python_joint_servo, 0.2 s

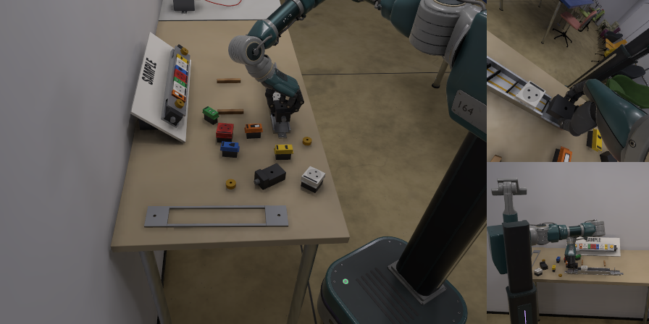R joints 88 96 -111 106 -75 99 36, 235 -435 63, -2 0 -100, -90 44 2, 34, tips 14 23 124, 23 72 125, 6 72 125, -10 43 56, -22 42 51. Torso joints 639. Base. Camera 790 294 744, -36 -61 -70, -87 49 2
arm.servo_j([1.531, 1.669, -1.937, 1.855, -1.303, 1.723, 0.620])
arm.gripper.move(0.034)
arm.move_thumb(0.014, 0.023, 0.124)
arm.move_index(0.023, 0.072, 0.125)
arm.move_middle(0.006, 0.072, 0.125)
arm.move_ring(-0.010, 0.043, 0.056)
arm.move_little(-0.022, 0.042, 0.051)
torso.move(0.639)
base.move(0.000, 0.000, 0.000)

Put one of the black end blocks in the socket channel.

arm.servo_j([1.521, 1.660, -1.944, 1.848, -1.305, 1.705, 0.615])
arm.gripper.move(0.019)
arm.move_thumb(0.018, 0.051, 0.115)
arm.move_index(0.022, 0.056, 0.121)
arm.move_middle(0.005, 0.058, 0.120)
arm.move_little(-0.021, 0.042, 0.051)
